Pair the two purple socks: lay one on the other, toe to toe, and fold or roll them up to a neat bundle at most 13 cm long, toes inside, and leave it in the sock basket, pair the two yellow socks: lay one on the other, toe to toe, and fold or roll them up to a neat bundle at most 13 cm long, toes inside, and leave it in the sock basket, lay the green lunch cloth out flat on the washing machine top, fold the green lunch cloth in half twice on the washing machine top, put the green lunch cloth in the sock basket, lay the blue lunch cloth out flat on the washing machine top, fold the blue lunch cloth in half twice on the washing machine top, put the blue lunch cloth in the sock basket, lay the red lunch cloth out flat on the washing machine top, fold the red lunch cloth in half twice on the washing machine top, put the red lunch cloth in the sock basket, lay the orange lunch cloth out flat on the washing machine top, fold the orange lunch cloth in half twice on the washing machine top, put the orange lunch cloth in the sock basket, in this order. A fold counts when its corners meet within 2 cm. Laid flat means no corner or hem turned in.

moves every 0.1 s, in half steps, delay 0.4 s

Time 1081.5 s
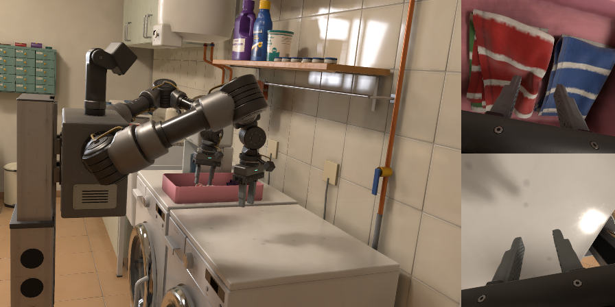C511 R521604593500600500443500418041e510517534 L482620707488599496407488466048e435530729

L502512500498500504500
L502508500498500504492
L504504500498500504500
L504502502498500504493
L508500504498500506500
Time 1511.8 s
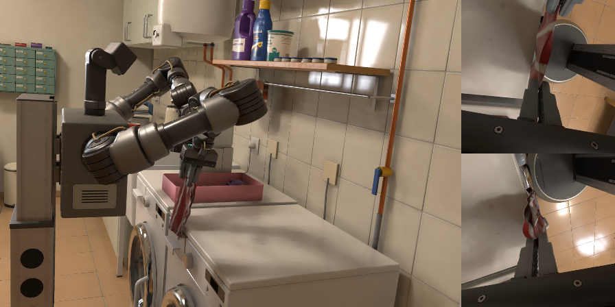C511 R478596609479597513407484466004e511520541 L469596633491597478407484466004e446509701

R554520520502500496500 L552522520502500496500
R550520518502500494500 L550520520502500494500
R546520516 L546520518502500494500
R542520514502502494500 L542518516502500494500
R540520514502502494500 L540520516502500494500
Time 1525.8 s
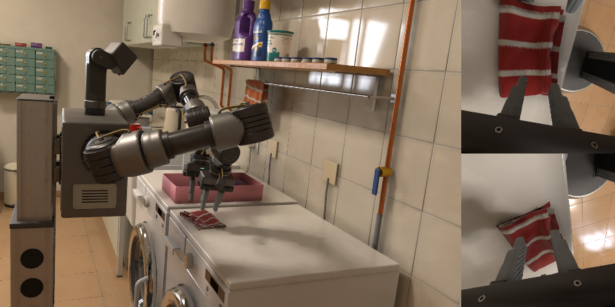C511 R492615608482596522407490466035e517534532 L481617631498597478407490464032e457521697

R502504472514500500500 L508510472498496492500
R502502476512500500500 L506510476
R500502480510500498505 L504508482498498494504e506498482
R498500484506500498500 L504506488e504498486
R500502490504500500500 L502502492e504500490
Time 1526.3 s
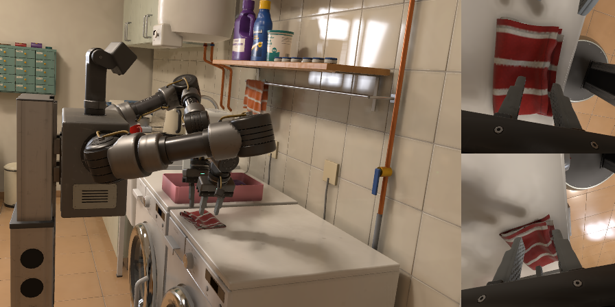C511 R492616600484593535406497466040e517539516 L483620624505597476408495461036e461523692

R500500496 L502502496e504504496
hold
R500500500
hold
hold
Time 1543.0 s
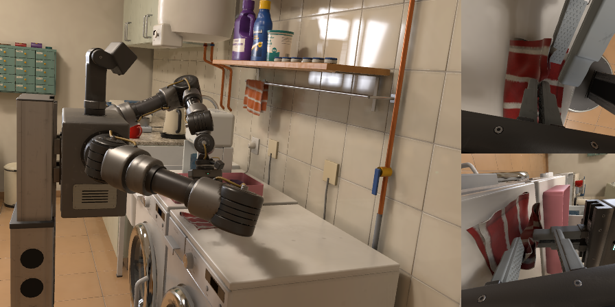C511 R488613614468534588472408526043e510576490 L489618622510596474408498460005e461523692

R500502500498500502500 L496502498502500498500
R498504500496502504500 L496504498
R498506500494502506500 L494504498502500498500
R498508498494502506497 L494506498500500498500
R500508500494502504500 L492506498500500496500
R500508500494504504500 L494506498502500496500
R498506500494504506500 L494504496502500496500
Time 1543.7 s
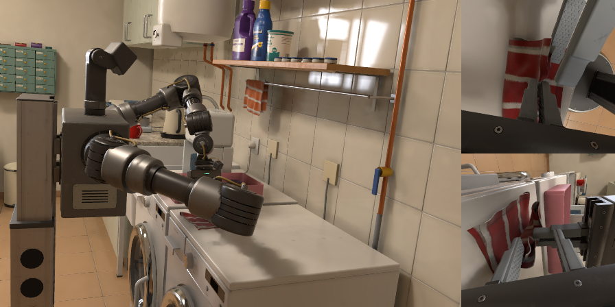C511 R488614614468536588475407529043e510576491 L488618622511596475409500460005e461523692

R498506498494502506500 L494504496502500496500e500492490
R498508498494502504500 L494504498
R498508500494502504500 L494506498500500496500
R498508500494504504500 L494506498
R498508500494504504497 L492506498502500496500
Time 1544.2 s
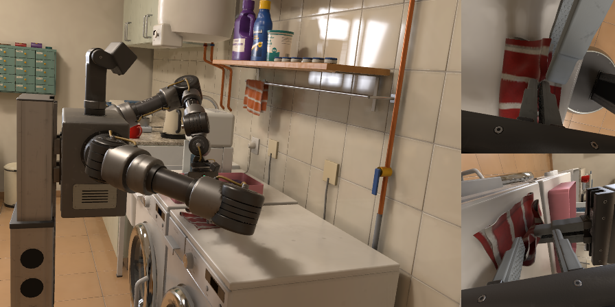C511 R487615614468539587480408534040e511575492 L487620621514596476409503460005e462523690

R498508498494502506500 L494506498
R498508498494502506500 L494506498502500496500
R498508498496502504500 L494506498
R496508500496502504500 L494504498502500498500
R498506500496502502500 L496504498500500498500
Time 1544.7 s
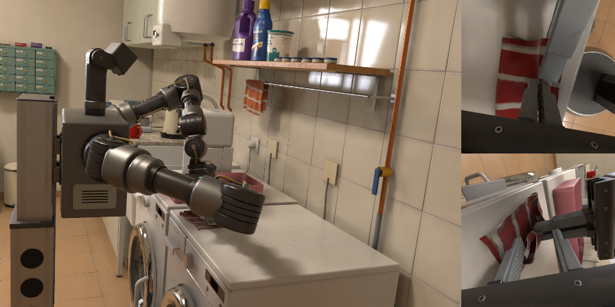C511 R487618614469542585485409539037e511575492 L485621621517596477409506460004e462523689

R498504500498502502500 L498502498500500498500
hold
hold
hold
R500500498498500500495
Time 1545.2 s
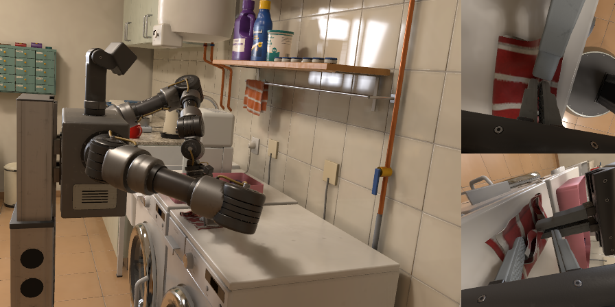C511 R487619613469544584488410542037e511575493 L484622620519596477409508460004e463523688

R500500498498500500491
R500502498
R500502498498500498489
R500504498
R500502498498500500494
R500504498
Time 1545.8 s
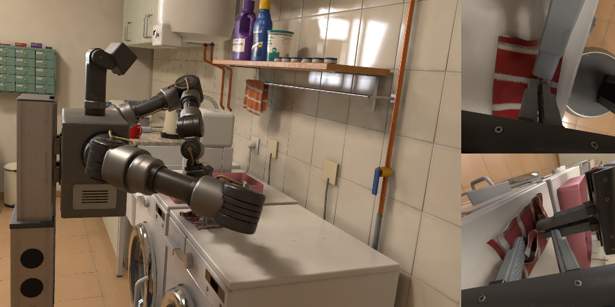C511 R487619613469544584488410543028e511575493 L484623620519596477409508460004e463523688

R500504496500500500494
R500506496
R500506496500500500495
R500506496
R500506496500500500495
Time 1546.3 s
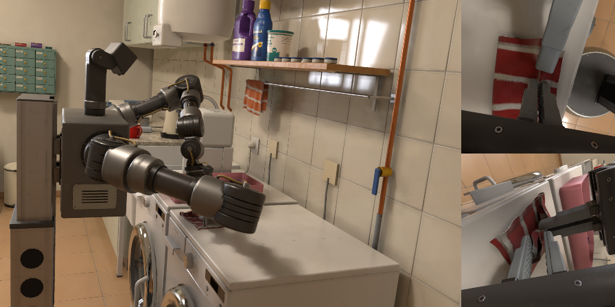C511 R487620613469546584488411544017e511575493 L484623620519596477409508460004e463523688

hold
R502504498
hold
R502502498
hold
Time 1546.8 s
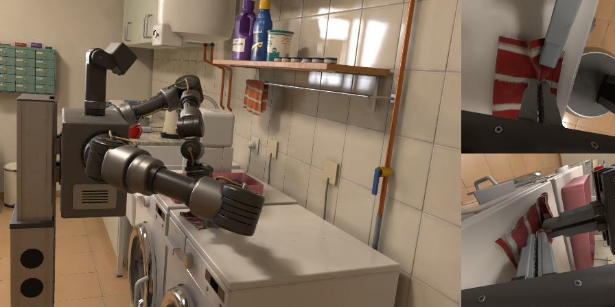C511 R486622612469545584488411544003e511576492 L484623620519596477409508460004e463523688

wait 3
R502502498498500498500
R502504498496500496500 L498500502498500500500
R500508496492498492500 L500504502496500502500
R500510496488498490500 L500506502
R500512494486496490500 L500506502496500504500
R498512494486496488500 L500508502494500504500
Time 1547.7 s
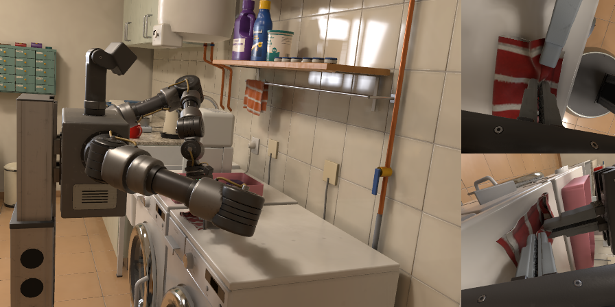C511 R487622612469545584488411543003e511576492 L484623620519596477409508460004e463523687

R498514494486496486500 L500508504492500506500
R498514492484496486500 L500508504492500506500
R498514492484496488500e512470522 L500508504494500506500
R500512492486496490500 L500506504494500506500
R500510492490496492500 L500504506494500508500
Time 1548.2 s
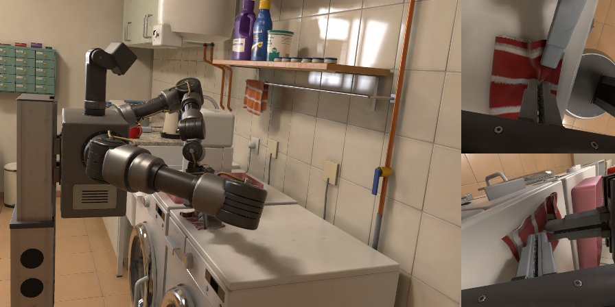C511 R486624611471555578479416551002e513572496 L484625619516595473409504460005e463528691

R498508492492498494500 L500502506494500508500
R498508492 L500498506496498512500
L500496506496498514510
R498504492496498500500 L500496506496500514505
L500496506496500512508
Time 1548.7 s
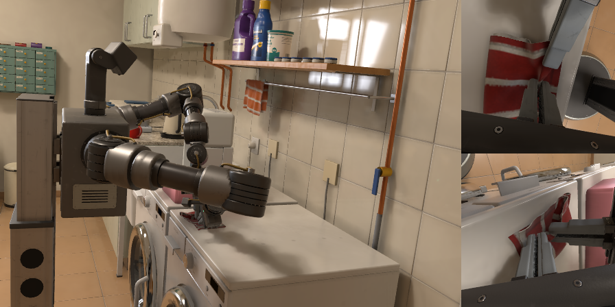C511 R486626610474564573470423557002e515568500 L484627619510594467408495460005e464532695

L498498500
L494500498500500502515
R500500500 L492500496500500500500
L490498494500500500508
L488498494
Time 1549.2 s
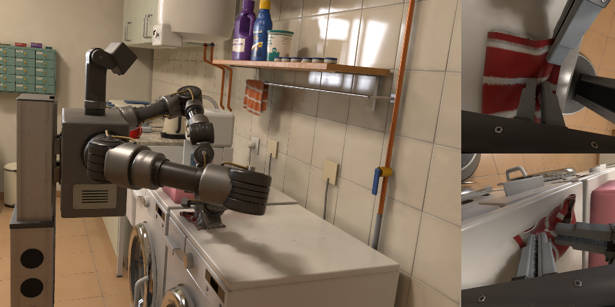C511 R486627609474565571469425558002e515567500 L484627620500593464409485460009e463534697

L488498496500500500508
L490498496
R498500500 L494496498
L496494500
R496502498 L498492502
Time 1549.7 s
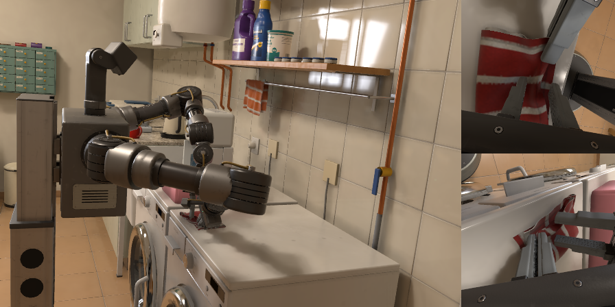C511 R486627609474566571469425558002e515567500 L482626619499593463410484460039e463534697

R494502496 L500488504
R494502496 L500484506
R494500496 L500480506
R492500494 L500480506
R492500494 L500482508e490482504
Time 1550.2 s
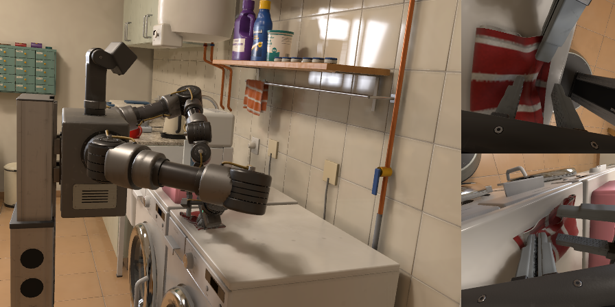C511 R485627609474566571469425558002e515567500 L481625619500593463410484460040e463533697

R492502496 L500484508e490484504
R494502498 L500488506e492488504
R496500498 L500492504
L500496502
L500498500
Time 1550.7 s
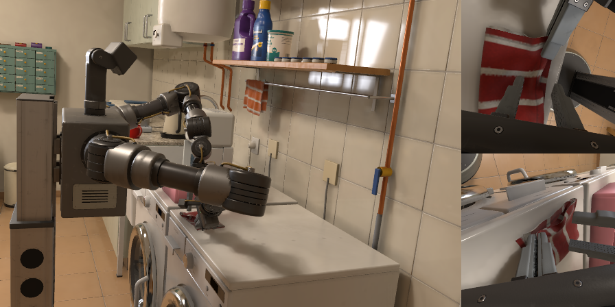C511 R484627608474566571469425558002e515568499 L481621620500593463410484460040e460528699

hold
hold
R500500500500500500510
R498500500500500500504
R498498500500500500505
R498498500
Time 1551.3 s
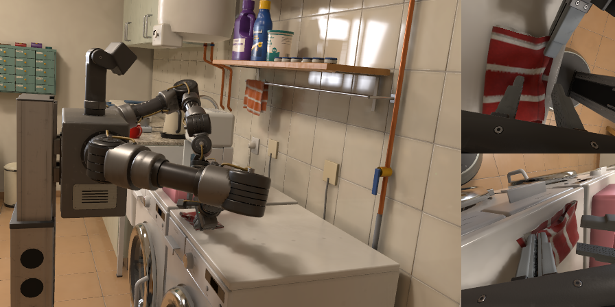C511 R483627608474566571469425558002e515568499 L481619621500593463410484460040e460528699

R498498502500500500505
R496498504
R496496504500500500505
R496494504
R498494504500500500505
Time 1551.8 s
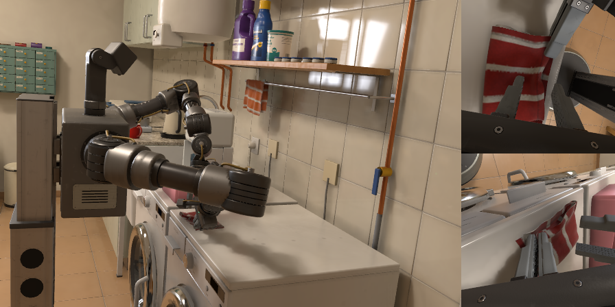C511 R483627608474565571469425558005e515568499 L481619621500593463410484460040e460528699

R498494504
R498494504500500500505
R496496502
R498498502
hold
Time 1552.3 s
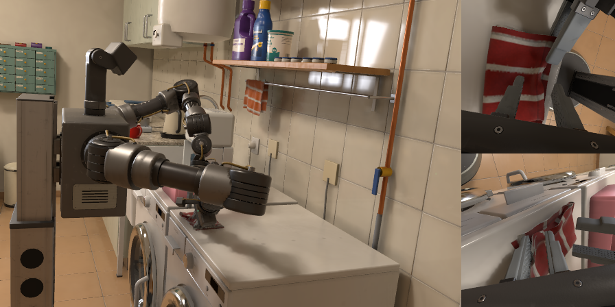C511 R482626609474566571469425558020e515567500 L481619621500593463410484460040e460528699

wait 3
R500500498
R502500494
R502500492
R504500492
R504500492
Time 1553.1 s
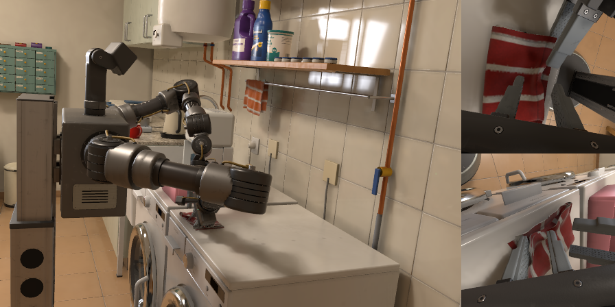C511 R482625609474566571469425558025e516567501 L481619621500593463410484460040e460528699

R504500494
R502500494
R502500492
R502500490
R502500490
